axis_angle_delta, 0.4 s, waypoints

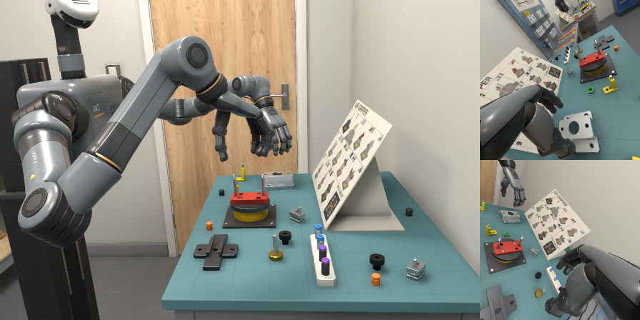R 512 -246 249, 0 0 -100, 85 53 0, 59, tips 17 9 124, 27 84 125, 6 84 124, -16 85 121. L 565 234 126, 1 0 -100, -54 84 -1, 66, tips 17 -6 124, 27 -88 125, 6 -88 125, -16 -89 121. Base. Camera 596 -1046 467, -10 95 -28, 99 9 -6

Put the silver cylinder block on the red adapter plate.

right position: 0.3 -4.5 -2.3; rotation: -0.02 -0.03 -1.00 6.8; gripper: 5.9; thumb: 0.0 0.0 0.0; index: 0.0 0.0 0.0; middle: 0.0 0.0 0.0; ring: 0.0 0.0 0.0
left position: 1.2 -1.2 -2.8; rotation: 0.00 0.01 -1.00 16.3; gripper: 6.6; thumb: 0.0 0.1 0.0; index: 0.0 0.1 0.0; middle: 0.0 0.1 0.0; ring: 0.0 0.0 0.0
base: 0.0 0.0 0.0
